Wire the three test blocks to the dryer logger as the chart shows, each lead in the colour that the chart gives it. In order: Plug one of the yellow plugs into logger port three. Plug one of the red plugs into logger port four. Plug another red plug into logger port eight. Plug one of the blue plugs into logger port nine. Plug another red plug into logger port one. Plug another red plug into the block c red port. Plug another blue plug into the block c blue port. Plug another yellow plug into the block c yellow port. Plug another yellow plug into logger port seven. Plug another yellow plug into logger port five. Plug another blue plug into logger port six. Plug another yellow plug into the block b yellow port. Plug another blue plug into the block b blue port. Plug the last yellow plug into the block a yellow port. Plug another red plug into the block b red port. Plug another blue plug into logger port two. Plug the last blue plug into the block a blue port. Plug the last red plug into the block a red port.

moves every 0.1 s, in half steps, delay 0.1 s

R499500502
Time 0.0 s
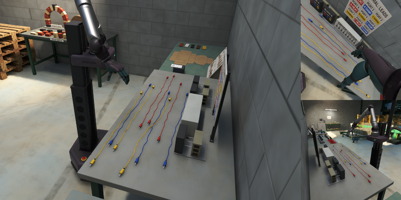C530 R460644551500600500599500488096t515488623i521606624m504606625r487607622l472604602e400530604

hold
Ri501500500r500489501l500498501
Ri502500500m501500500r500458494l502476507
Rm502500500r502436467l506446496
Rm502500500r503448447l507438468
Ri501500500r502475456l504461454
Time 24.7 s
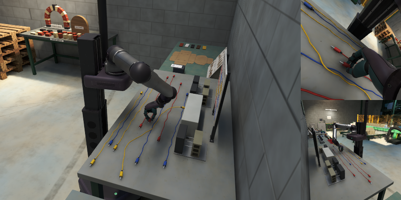C530 R512704543500600500404500527008t515533625i523557626m506555625r490540560l479540554e496599485

R513456517500464500500r500501497l500501498e531480519
R522460527500452500500
R531466534500442500500
R537476540500432500500r500501499l500501499
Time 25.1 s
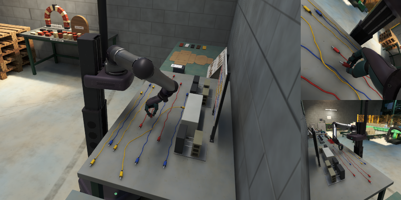C530 R514698545500600500400500510008t515533625i523557626m506555625r490540558l478540552e500596488

R541484546500424500500
R543490547500418500500e588500575
R542494549500416500500r499501499l500501499e585504580
R542498549498416499500e578504582
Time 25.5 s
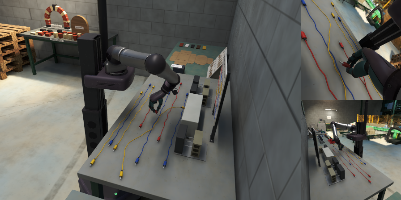C530 R522695553500600500408500461008t515533625i523557626m506555625r490541557l478541551e518595502

R544502549498414499500
R546506550500414500500
R548506550500414500500
R549506553500420500500
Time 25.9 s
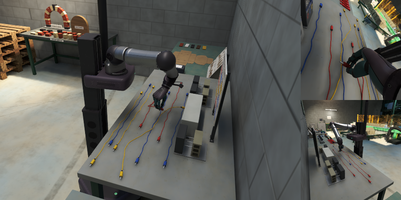C530 R530695562500600500438500421008t515533625i523557626m506555625r490542556l478542551e529595517

R549506553499430497500e540502569
R544506549501446498500
R537504540501466498500
R526502528
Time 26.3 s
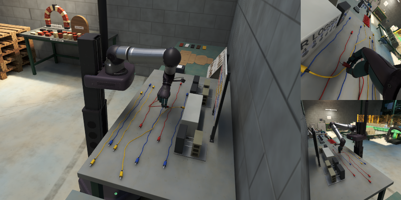C530 R538696570500600500473500404008t515533625i523557626m506555625r490542556l478542551e535596527

R514500515500494500500
hold
hold
hold
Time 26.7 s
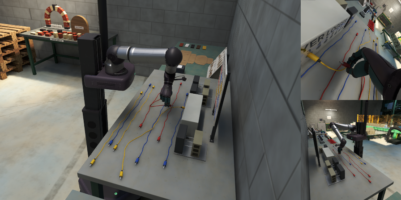C530 R541697573500600500478500402008t515533625i523557626m506555625r490542556l478542551e536596529

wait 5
R497500497
hold
hold
hold
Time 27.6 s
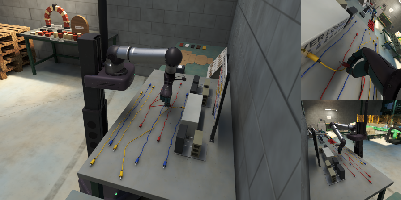C530 R541697573500600500478500402008t515533625i523557626m506555625r490542556l478542551e536596529

R518506491500506500500
R539512484500510500500
R561516477500516500500
R570516474501516498500
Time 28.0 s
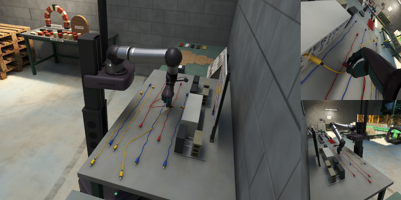C530 R547698571500600500473500404008t515533625i523557626m506555625r490542556l478542551e536597529

R570512475501512498500
R562508479501508498500
R548502485e502512501
R536500487
